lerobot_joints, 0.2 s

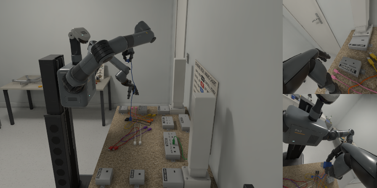R joints 126 57 -95 88 -13 90 96, 374 18 538, -1 4 -100, -75 66 4, 6, tips 16 30 123, 25 60 125, 6 45 63, -14 43 57. L joints 59 122 -85 138 -132 58 -69, 370 411 148, 10 -6 -99, -56 -83 0, 96, tips 17 13 122, 29 -106 123, 6 -107 125, -18 -107 121. Torso joints 647. Base. Camera 497 -1399 808, -3 94 -34, 100 3 0
{"right_j1.pos": 125.5, "right_j2.pos": 57.2, "right_j3.pos": -94.9, "right_j4.pos": 87.6, "right_j5.pos": -13.4, "right_j6.pos": 90.1, "right_j7.pos": 95.6, "right_grip.pos": 6, "right_thumb_x.pos": 16.2, "right_thumb_y.pos": 30.3, "right_thumb_z.pos": 122.9, "right_index_x.pos": 24.6, "right_index_y.pos": 59.7, "right_index_z.pos": 124.6, "right_middle_x.pos": 5.6, "right_middle_y.pos": 45.3, "right_middle_z.pos": 63.2, "right_ring_x.pos": -13.6, "right_ring_y.pos": 43.1, "right_ring_z.pos": 56.5, "left_j1.pos": 59.4, "left_j2.pos": 122.4, "left_j3.pos": -84.7, "left_j4.pos": 138.0, "left_j5.pos": -131.8, "left_j6.pos": 57.7, "left_j7.pos": -68.9, "left_grip.pos": 100, "left_thumb_x.pos": 16.8, "left_thumb_y.pos": 12.6, "left_thumb_z.pos": 122.0, "left_index_x.pos": 29.1, "left_index_y.pos": -106.0, "left_index_z.pos": 123.5, "left_middle_x.pos": 5.6, "left_middle_y.pos": -106.9, "left_middle_z.pos": 124.6, "left_ring_x.pos": -18.0, "left_ring_y.pos": -107.0, "left_ring_z.pos": 121.0, "t1.pos": 647.4, "forward.pos": 0.0, "left.pos": 0.0, "turn_left.pos": 0.0}

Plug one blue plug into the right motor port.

{"right_j1.pos": 126.5, "right_j2.pos": 62.8, "right_j3.pos": -96.7, "right_j4.pos": 91.5, "right_j5.pos": -13.8, "right_j6.pos": 86.6, "right_j7.pos": 101.0, "right_grip.pos": 0, "right_thumb_x.pos": 20.8, "right_thumb_y.pos": 50.8, "right_thumb_z.pos": 115.9, "right_index_x.pos": 23.2, "right_index_y.pos": 39.8, "right_index_z.pos": 115.7, "right_middle_x.pos": 5.6, "right_middle_y.pos": 45.2, "right_middle_z.pos": 63.2, "right_ring_x.pos": -13.6, "right_ring_y.pos": 43.0, "right_ring_z.pos": 56.6, "left_j1.pos": 59.4, "left_j2.pos": 122.4, "left_j3.pos": -84.7, "left_j4.pos": 138.0, "left_j5.pos": -131.9, "left_j6.pos": 57.8, "left_j7.pos": -68.8, "left_grip.pos": 100, "left_thumb_x.pos": 16.8, "left_thumb_y.pos": 12.6, "left_thumb_z.pos": 122.0, "left_index_x.pos": 29.1, "left_index_y.pos": -106.0, "left_index_z.pos": 123.5, "left_middle_x.pos": 5.6, "left_middle_y.pos": -106.9, "left_middle_z.pos": 124.6, "left_ring_x.pos": -18.0, "left_ring_y.pos": -107.0, "left_ring_z.pos": 121.0, "t1.pos": 647.7, "forward.pos": 0.0, "left.pos": 0.0, "turn_left.pos": 0.0}
